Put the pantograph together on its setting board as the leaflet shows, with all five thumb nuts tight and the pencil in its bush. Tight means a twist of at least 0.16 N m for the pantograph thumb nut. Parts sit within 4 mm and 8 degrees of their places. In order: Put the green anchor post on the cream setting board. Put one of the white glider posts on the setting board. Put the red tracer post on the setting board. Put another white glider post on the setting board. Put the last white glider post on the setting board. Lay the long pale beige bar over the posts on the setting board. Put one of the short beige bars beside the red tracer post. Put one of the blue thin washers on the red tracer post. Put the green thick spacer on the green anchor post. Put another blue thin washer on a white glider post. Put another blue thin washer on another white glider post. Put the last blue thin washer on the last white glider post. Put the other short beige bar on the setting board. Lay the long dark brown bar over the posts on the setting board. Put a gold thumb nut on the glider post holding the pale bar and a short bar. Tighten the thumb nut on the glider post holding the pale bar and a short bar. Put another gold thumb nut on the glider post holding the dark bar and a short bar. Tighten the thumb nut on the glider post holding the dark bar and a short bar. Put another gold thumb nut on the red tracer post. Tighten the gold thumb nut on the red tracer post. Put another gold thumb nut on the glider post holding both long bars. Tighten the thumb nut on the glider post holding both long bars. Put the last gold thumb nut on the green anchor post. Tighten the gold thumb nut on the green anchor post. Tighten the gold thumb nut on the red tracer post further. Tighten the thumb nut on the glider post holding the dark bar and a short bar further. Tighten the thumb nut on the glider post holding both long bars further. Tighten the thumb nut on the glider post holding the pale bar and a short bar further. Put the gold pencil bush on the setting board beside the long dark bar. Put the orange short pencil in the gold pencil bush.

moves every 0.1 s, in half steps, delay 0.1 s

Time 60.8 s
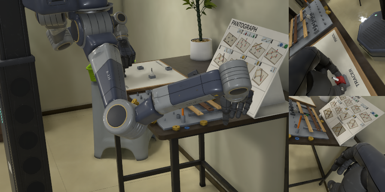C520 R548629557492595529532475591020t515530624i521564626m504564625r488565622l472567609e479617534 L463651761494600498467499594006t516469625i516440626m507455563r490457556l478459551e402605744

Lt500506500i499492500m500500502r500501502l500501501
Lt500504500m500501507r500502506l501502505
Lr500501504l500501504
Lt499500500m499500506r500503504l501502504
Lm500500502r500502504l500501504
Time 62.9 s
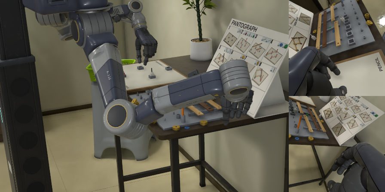C520 R548628557492595529532475591020t515530624i521564626m504564625r488565622l472567609e479617534 L489636741486599491441499581014t515474625i515433626m506457574r490460566l479461560e412596749

L584498434495478503500
L584500434495476503500
L584500434495476505500
L582498434493476503500e562496485
L582498434493476503500e560492483
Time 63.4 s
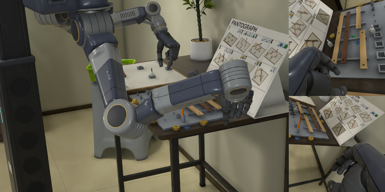C520 R548629557492595529532475591020t515530624i521564626m504564625r488565622l472567609e479617534 L511636724483597484427499568014t515474625i515433626m506457574r490460566l479461560e429598746

L582498434493476503500e563494477
L584500434493478503500e566494472
L583502436493478503500e565492469
L580504440494478501500e562494465
L564512449496480501500e549498466
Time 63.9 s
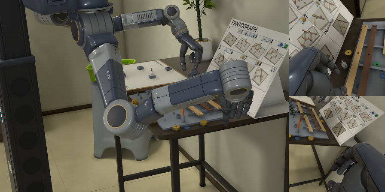C520 R548629557492595529532475591020t515530624i521564626m504564625r488565622l472567609e479617534 L537636704484595473413499549014t515474625i515433626m506457574r490460566l479461560e447596739

L548520460496484501500e536502470
L529526475498488500500
L513526486498492498500
L503518494
hold
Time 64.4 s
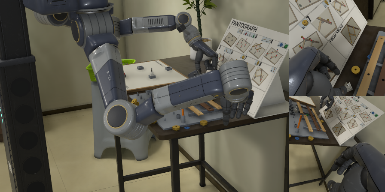C520 R548629556492595529532475591020t515530624i521564626m504564625r488565622l472567609e479617534 L549640694486594468407499537014t515474625i515433626m506457574r490460566l479461560e455597732

L498500502
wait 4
L496498501
hold
hold
L494518499500498500500
L493536497
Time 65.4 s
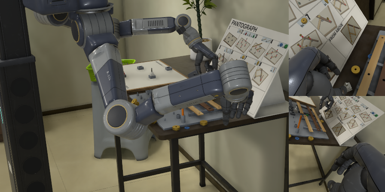C520 R548629557492595529532475591020t515530624i521564626m504564625r488565622l472567609e479617534 L549642694487594467407500537014t515474625i515433626m506457574r490460566l479461560e455598732

L493542495
L497536495
L497530495
L497522495
L496516497
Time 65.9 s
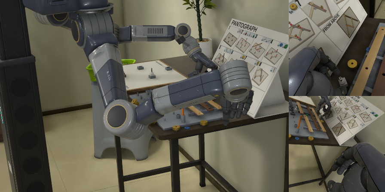C520 R548629557492595529532475591020t515530624i521564626m504564625r488565622l472567609e479617534 L548652692487594467407500536014t515474625i515433626m506457574r490460566l479461560e454602730

L496510499
L496506499
L496504499
hold
L498500500
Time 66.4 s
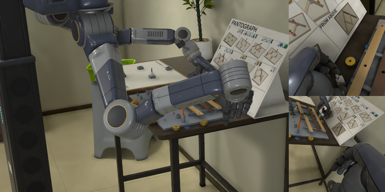C520 R548629557492595529532475591020t515530624i521564626m504564625r488565622l472567609e479617534 L548655692487594467407500536014t515474625i515433626m506457574r490460566l479461560e453604729

Lt500495500i500505500
Li500506500
Lt500495500i500507500
Lt500495500i500507500
Lt500495500i501507500
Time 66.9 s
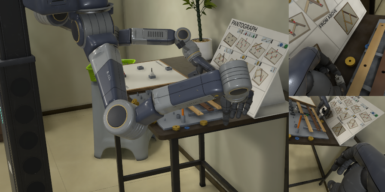C520 R548629557492595529532475591020t515530624i521564626m504564625r488565622l472567609e479617534 L548655692487594467407500536006t515469625i515439626m506456574r490460566l479461560e454604729

Lt500497499i501505499
Lt501490497i502511496m500500498r500500498l500499498
Lt502484494i503516493m500500497r500500497l500500497
Lt502481494i503517493m500500497l501500497
Lt502481493i503518493m500500497r500500497l501500497
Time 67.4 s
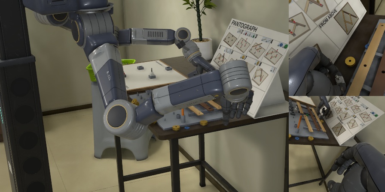C520 R548629557492595529532475591020t515530624i521564626m504564625r488565622l472567609e479617534 L548655692487594467407500536003t515467624i516442626m506456572r490460564l479461558e454604729

Lm500500497r500500497
Lm500500497l500500497
Lt502482494m500500497r500500497l500500498
L498494502
L497478504m500500497r500499497l500499498e502484509
